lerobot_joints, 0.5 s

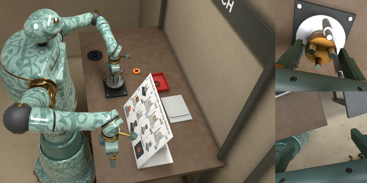R joints 12 129 -17 115 148 -82 33, 330 -465 319, 1 0 -100, 0 -100 0, 110. L joints 81 46 -93 120 106 -101 111, 379 177 114, -1 0 -100, 9 -100 0, 71. Torso joints 391. Base. Camera 322 -1011 1290, 12 66 -74, 99 -12 5
{"right_j1.pos": 12.0, "right_j2.pos": 129.2, "right_j3.pos": -16.5, "right_j4.pos": 114.9, "right_j5.pos": 147.6, "right_j6.pos": -81.8, "right_j7.pos": 33.4, "right_grip.pos": 100, "left_j1.pos": 80.8, "left_j2.pos": 46.0, "left_j3.pos": -93.3, "left_j4.pos": 120.0, "left_j5.pos": 106.3, "left_j6.pos": -100.6, "left_j7.pos": 111.3, "left_grip.pos": 64, "t1.pos": 390.8, "forward.pos": 0.0, "left.pos": 0.0, "turn_left.pos": 0.0}

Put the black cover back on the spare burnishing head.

{"right_j1.pos": 11.9, "right_j2.pos": 129.2, "right_j3.pos": -16.5, "right_j4.pos": 114.9, "right_j5.pos": 147.6, "right_j6.pos": -81.8, "right_j7.pos": 33.4, "right_grip.pos": 100, "left_j1.pos": 88.7, "left_j2.pos": 47.1, "left_j3.pos": -92.3, "left_j4.pos": 122.7, "left_j5.pos": 116.3, "left_j6.pos": -104.8, "left_j7.pos": 113.9, "left_grip.pos": 64, "t1.pos": 390.9, "forward.pos": 0.0, "left.pos": -0.2, "turn_left.pos": 0.0}
